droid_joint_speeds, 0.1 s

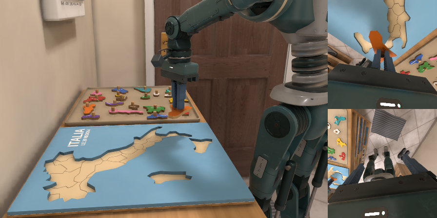R joints 95 34 -61 119 -69 115 -90, 331 -120 387, 0 0 -100, 0 -100 0, 110. L joints 84 140 -113 137 -107 68 -93, 99 467 119, 0 0 -100, 100 -3 0, 10. Torso joints 502. Base. Camera -531 973 375, 77 -55 -32, -59 -81 0

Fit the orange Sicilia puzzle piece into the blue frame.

[0.00, 0.01, 0.00, 0.02, 0.00, 0.00, 0.01, 0.00, -0.29, 0.04, -0.12, 0.03, -0.10, -0.36, 0.12, 1.00, 0.002, 0.000, 0.000, 0.00]
